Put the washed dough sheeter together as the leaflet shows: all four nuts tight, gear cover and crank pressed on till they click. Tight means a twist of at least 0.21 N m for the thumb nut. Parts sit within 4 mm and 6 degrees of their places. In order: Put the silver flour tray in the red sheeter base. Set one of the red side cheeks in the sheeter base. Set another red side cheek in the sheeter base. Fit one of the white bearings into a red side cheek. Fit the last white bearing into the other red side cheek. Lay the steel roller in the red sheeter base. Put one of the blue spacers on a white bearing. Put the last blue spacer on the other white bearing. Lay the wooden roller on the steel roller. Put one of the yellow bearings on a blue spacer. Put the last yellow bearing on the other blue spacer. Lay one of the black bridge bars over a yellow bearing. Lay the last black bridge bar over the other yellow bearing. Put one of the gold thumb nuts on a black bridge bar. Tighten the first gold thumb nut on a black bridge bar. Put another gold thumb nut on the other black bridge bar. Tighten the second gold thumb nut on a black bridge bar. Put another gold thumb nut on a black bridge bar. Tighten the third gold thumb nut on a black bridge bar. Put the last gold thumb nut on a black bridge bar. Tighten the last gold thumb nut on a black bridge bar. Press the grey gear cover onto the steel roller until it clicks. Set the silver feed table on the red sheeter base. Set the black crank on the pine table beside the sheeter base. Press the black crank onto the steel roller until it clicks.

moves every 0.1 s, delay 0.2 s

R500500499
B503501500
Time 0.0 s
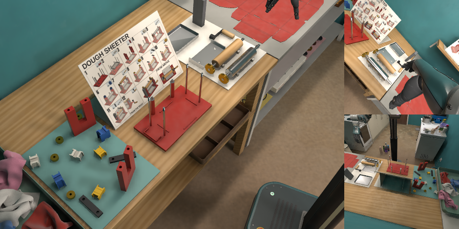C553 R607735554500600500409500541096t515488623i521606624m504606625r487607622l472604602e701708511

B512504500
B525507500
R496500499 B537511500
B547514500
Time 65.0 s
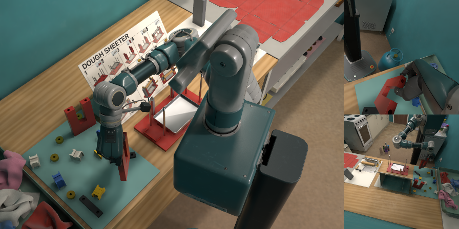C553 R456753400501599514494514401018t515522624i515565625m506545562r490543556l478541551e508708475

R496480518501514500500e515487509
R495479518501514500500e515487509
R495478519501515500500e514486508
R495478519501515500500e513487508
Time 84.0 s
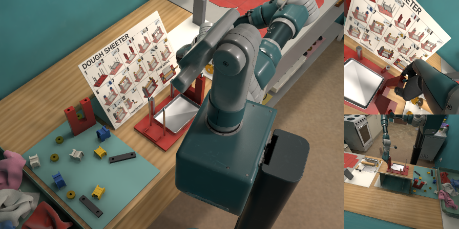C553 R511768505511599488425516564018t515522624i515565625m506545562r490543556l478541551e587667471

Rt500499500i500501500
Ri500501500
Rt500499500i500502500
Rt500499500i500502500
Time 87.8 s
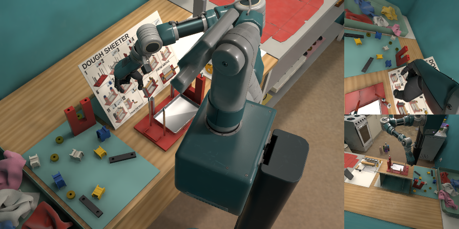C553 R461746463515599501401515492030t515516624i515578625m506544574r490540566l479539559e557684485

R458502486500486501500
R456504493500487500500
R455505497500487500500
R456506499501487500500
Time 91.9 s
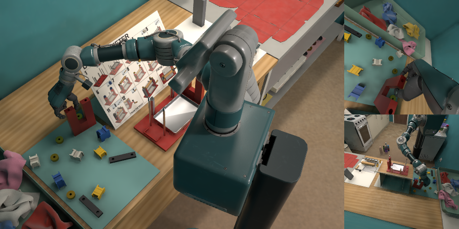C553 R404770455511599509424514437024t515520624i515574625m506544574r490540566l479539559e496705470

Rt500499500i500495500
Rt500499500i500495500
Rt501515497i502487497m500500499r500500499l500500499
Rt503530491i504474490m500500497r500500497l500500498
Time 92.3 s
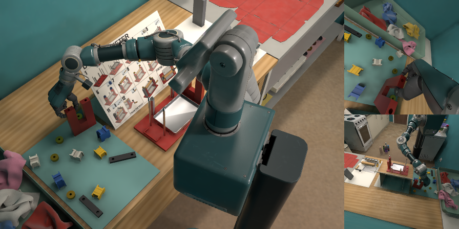C553 R404770455511599509424514437020t515521625i515570626m506544574r490540566l479539559e496705470

Rt504540484i506464482l501500497
Ri506465483m500500497r500500497
Rt504539484i506464483m500500497r500500497l501501497
Rm500500497
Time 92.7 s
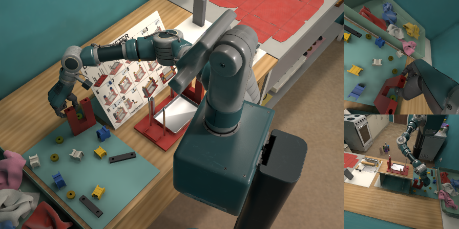C553 R404770455511599509424514437017t515524624i516567625m506544572r490540563l479539557e496705470

Rm500500497r500500497l500500498
Rm500500497l500500498
R501498499m500500497r500501497l500500498
R501496499
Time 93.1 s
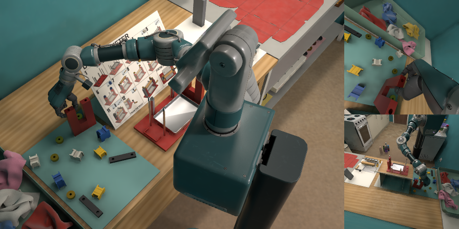C553 R404770455511599509423514437017t515524624i516567625m506544568r490540560l479540554e496705470

R501494499m500500497l500501499
R500490498
R500487498m500501498r499501499l500501499
R500486497
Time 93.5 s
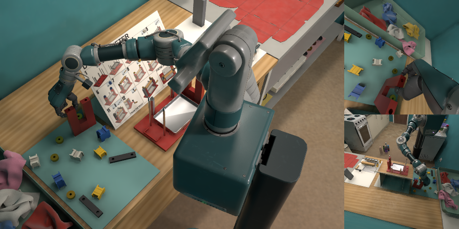C553 R404769455511599509424514437017t515524624i516567625m506544564r490541557l479540552e496705470

R501487497e497492501
R501489497r500502499l500501499
R501492498
hold
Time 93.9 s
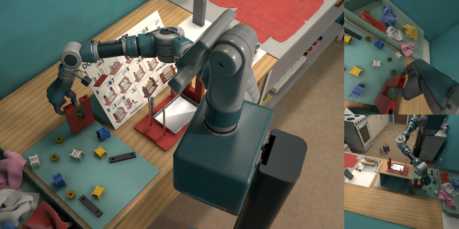C553 R404765455510599509424514437017t515524624i516567625m506545563r490542557l478541551e496703471

R500497499501500499500
hold
hold
R501493498
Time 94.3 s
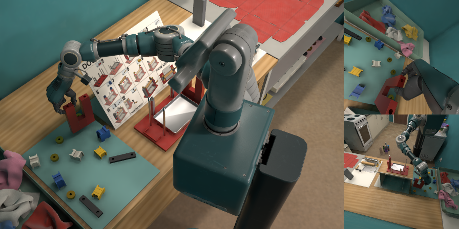C553 R404764455511599509424514437017t515524624i516567625m506545563r490543556l478542551e496702472

R501487498
R501480498
R503476498
R507472496500503499500
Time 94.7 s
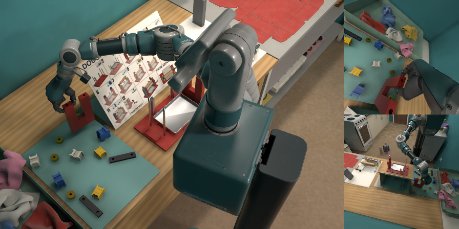C553 R404762455511599509424514437017t515524624i516567625m506545563r490543556l478542551e496701472

R511470494500506499500
R513470492500509499500t506539484
R514471492501510499500
R515471492501510499500e514486510
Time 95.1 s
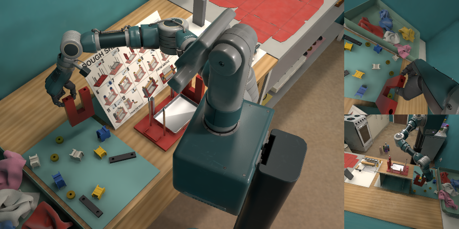C553 R407751454512599509420514441017t515524624i516567625m506545563r490543556l478542551e499698475

R515472492500510499500e514486509
R515472493500510499500e514487508
R514472493500510499500e513487507
R514472493501510499500e511488506
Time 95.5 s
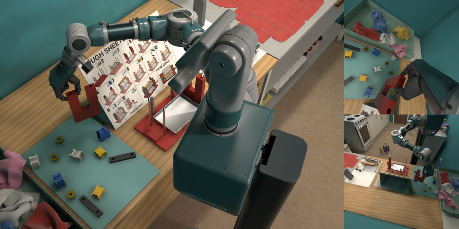C553 R412741451513599507413515453017t517524625i516567625m506545563r490543556l478542551e505693479

R514472493500510499500e511489505
R514473494500510499500e511489505
R516476495500510499500e512490505
R519480496501510499500e514491505
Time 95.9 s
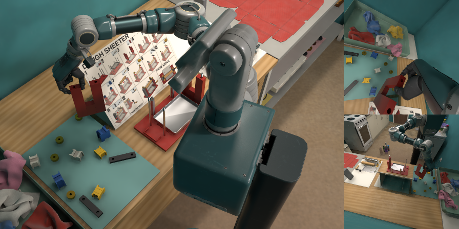C553 R418730449513599505407514466017t517523625i516567625m506545563r490543556l478542551e510688482

R520480498501511499500e516491505
R522484499500512499500e517492505
R522486501500513499500t503539483
R524488501500513499500
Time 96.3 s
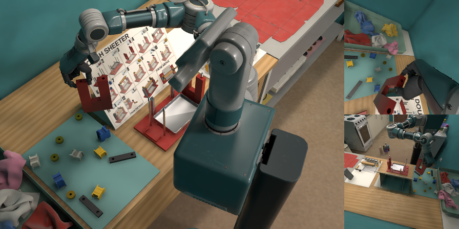C553 R425723449514599503403515480017t517523625i516567625m506545563r490543556l478542551e516684484

R525488501500514499500
R526491502500514499500
R526493504500514499500
R527496506501514498500
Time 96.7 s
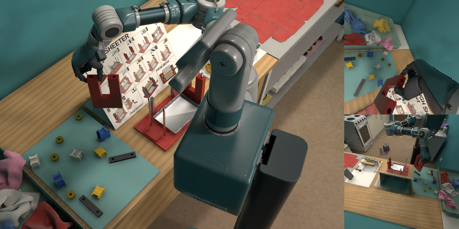C553 R435719450514599500401514499017t517524624i516567625m506545563r490543556l478542551e524682486

R529497507501514498500
R530497508500514499500
R530497508500514499500
R528497507500514499500
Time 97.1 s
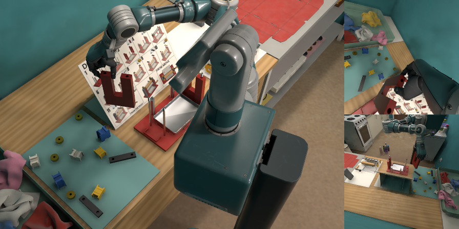C553 R446718453515599498403515518017t517524624i516567625m506545563r490543556l478542551e534680487

R527497507500514499500
R527496507500514499500
R528495506500514498500
R528495506500514498500
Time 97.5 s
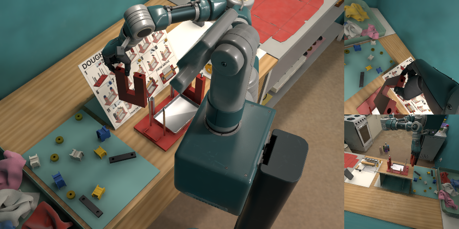C553 R456718456514599495407515535017t517524624i516567625m506545563r490543556l478542551e545679487

R529495506500514499500
R530496507500514499500
R529496508500514499500t502539484
R523500506500511499500
